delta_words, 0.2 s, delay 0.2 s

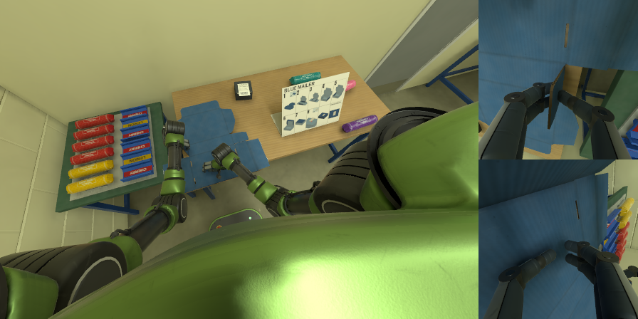R -180 870 321, -68 73 -3, -73 -68 -3, 13, tips 0 -12 143, 12 18 147, -12 18 147. L -319 820 439, 14 97 22, -94 20 -27, 0, tips 0 6 141, 12 -8 145, -12 -9 144. Base. Camera 893, 0 91 41, 100 0 0

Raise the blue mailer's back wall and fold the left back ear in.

R left 1 down 13 near 1 tipaway 0 open 40t500460506i500500499m500500499 L right 16 up 7 near 37 tipaway 11 tipleft 3t500488494i500514493m500512495 B500500500
